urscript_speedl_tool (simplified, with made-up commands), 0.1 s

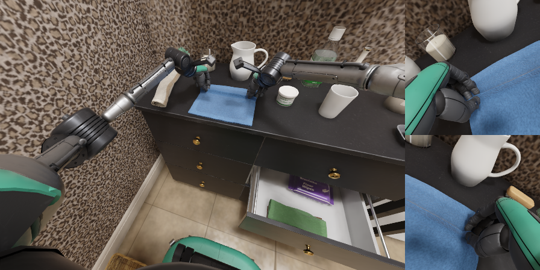R 176 395 528, -16 98 12, 31 -7 95, 0, tips 15 45 121, 22 58 126, 4 57 124, -13 54 122, -27 56 109. L -4 397 591, 20 98 1, -31 8 -95, 0, tips 17 -45 121, 22 -61 126, 4 -59 125, -12 -56 122, -28 -58 110. Base. Head 18 42. Camera 1264, -4 77 64, 100 5 0

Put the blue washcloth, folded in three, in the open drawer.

right: speedl(in_tool([-0.002, -0.004, -0.008, 0.04, -0.01, 0.01]), a=5)
right: rq_move(255)
right: set_thumb([0.000, 0.000, 0.000])
right: set_index([0.000, 0.000, 0.000])
right: set_middle([0.000, 0.000, 0.000])
right: set_ring([0.000, 0.000, 0.000])
right: set_little([0.000, 0.000, 0.000])
left: speedl(in_tool([0.000, 0.001, -0.010, -0.04, -0.03, 0.00]), a=5)
left: rq_move(255)
left: set_thumb([0.010, -0.013, -0.006])
left: set_index([0.000, 0.000, 0.000])
left: set_middle([-0.001, 0.010, -0.006])
left: set_ring([0.000, 0.000, 0.000])
left: set_little([0.000, 0.000, 0.000])
set_base([0.000, 0.000, 0.00])
set_head([0.00, 0.00])
